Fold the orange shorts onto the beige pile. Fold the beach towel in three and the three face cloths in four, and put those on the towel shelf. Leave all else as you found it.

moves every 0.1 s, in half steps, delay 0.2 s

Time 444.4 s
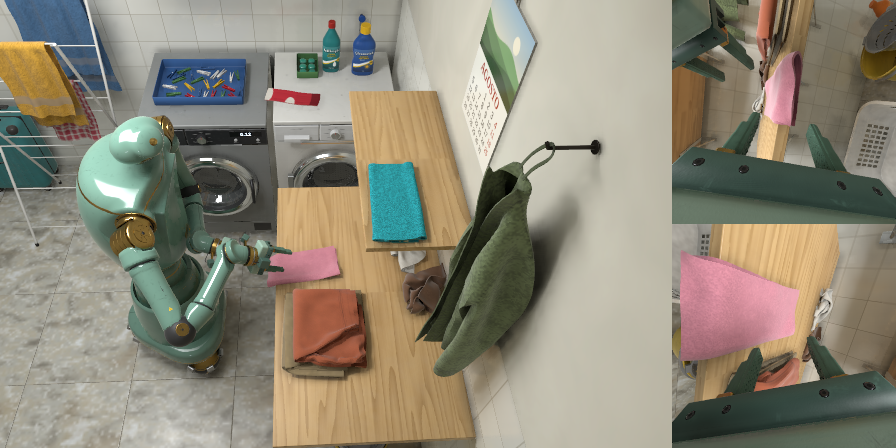C552 R467876498582553524539420545063e390852420 L437897517595519477481598504065e362893595

R443520482529508490500 L500506496
R443518482529508490500 L500506496
R444516484528508489500 L500506496
R449524486525508488507 L501504497500500500504
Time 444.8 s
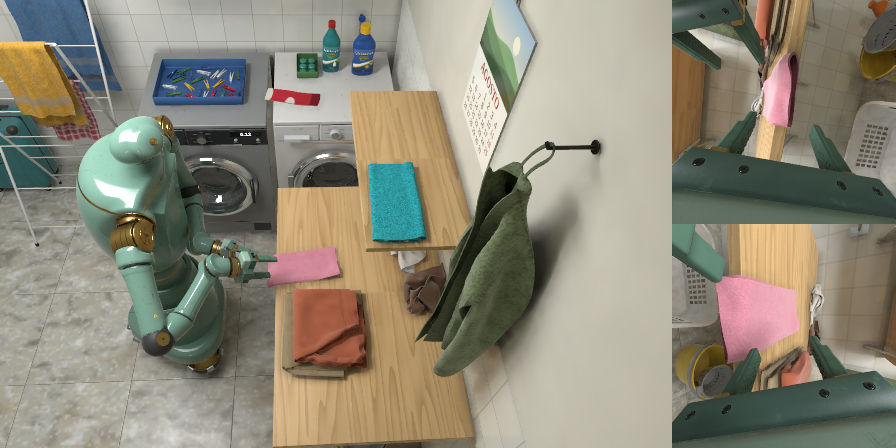C552 R455880494587541529535409524068e375852413 L437898516595519477481598504073e362893594

R461548490515504485500 L499504498
R470572495506502482505e460534514
R474582500501500480500 L498504501
R477576503499500483500
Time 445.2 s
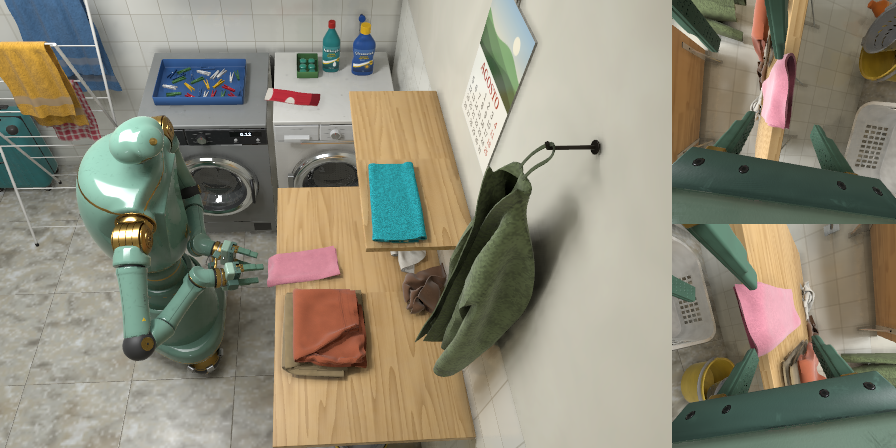C552 R445886491591528530527404506075e363853411 L437900515595519477481598504077e362893593

R486542503
R496514502498500496500 L500500500500500500505
R500500500
hold
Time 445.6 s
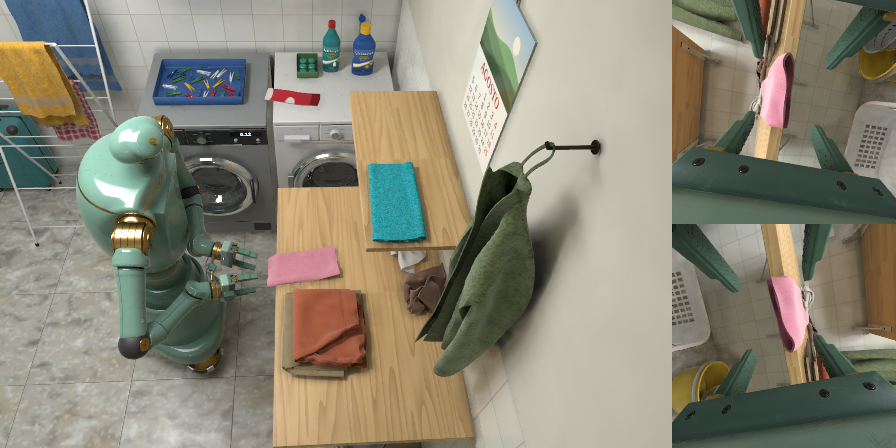C552 R440900491594518530517402506080e357861415 L437900515595519477481598504077e362892593

hold
hold
R520498502500500500497 L509500501
R541498505500500500494 L517500499
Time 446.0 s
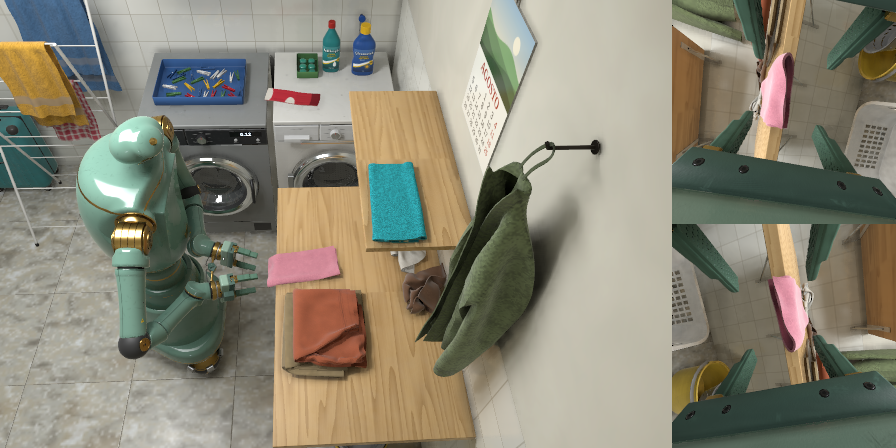C552 R440901491594518530516402506080e356861415 L437900515595519477481598504082e362892593

R552498505 L523500499e521494498
R550498505500500500490 L522500500500500500504
R548496506 L521500498
R544494506500500500483 L521500498
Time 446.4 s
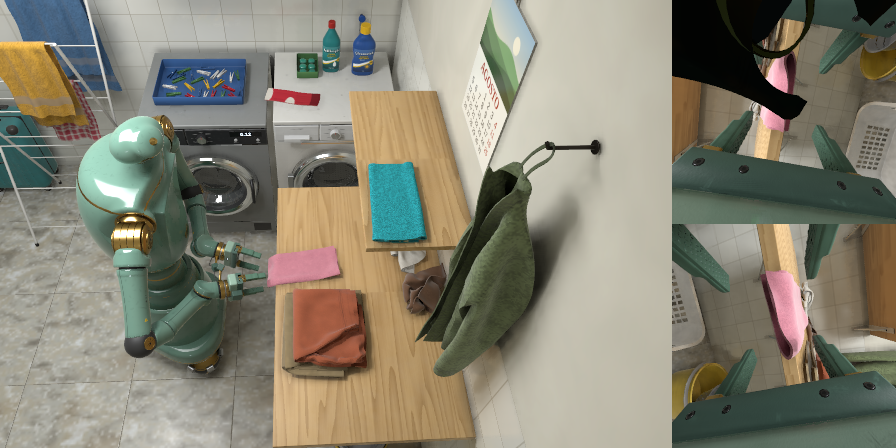C552 R449900492594517530516402506070e360863417 L441900515595519477481598504083e364892593

R528494504 L522500500
R509494501500500500482 L520500501
R498494501 L520498502
R497494499500500500490 L520498502500500500503
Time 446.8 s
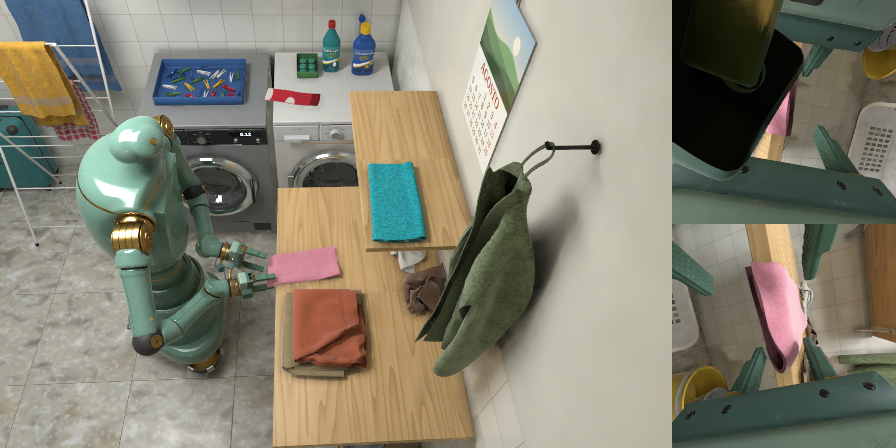C552 R457900493594517530516402506038e364865420 L445901515595519477481598504086e367891592

R498494501500500500483 L522500502
R498494501500500500490 L522500502500500500494
R498492501500500500491 L520498501
R497492499500500500493 L518498501500500500480
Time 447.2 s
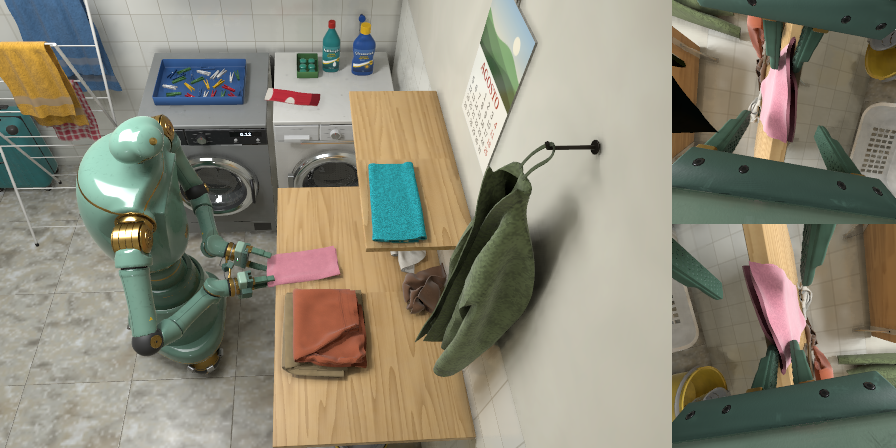C552 R456898493594517530516401506015e365865419 L450901515595519477481598504089e370890592

L511498500
L504496498500500500486
hold
R500498500 L500494500500500500486
